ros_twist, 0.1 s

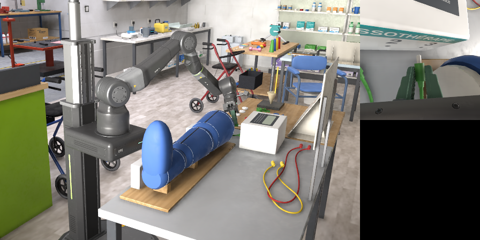R 402 523 95, 51 -46 -73, 16 -78 61, 15. Base. Camera 1276 -1215 737, -54 78 -31, 81 58 3

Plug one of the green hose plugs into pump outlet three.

twist: {linear: {x: 0.024, y: -0.068, z: -0.088}, angular: {x: -0.30, y: -0.05, z: 0.00}}
gripper: {position: 0.000}
cmd_vel: {linear: {x: 0.000, y: 0.000}, angular: {z: 0.00}}
